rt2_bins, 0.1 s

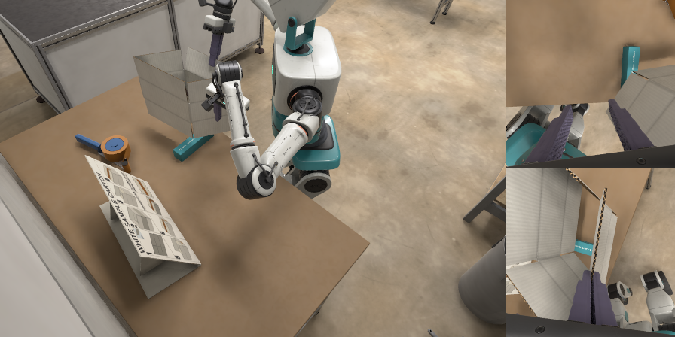R 374 -89 1112, 21 32 -92, -52 -76 -39, 2. L 306 201 1073, 6 -28 -96, 84 -51 20, 60. Base. Camera 238 1028 1853, -2 -63 -78, -100 0 3

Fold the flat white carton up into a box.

0 128 128 128 128 128 128 255 128 128 128 128 128 128 135 128 128 139
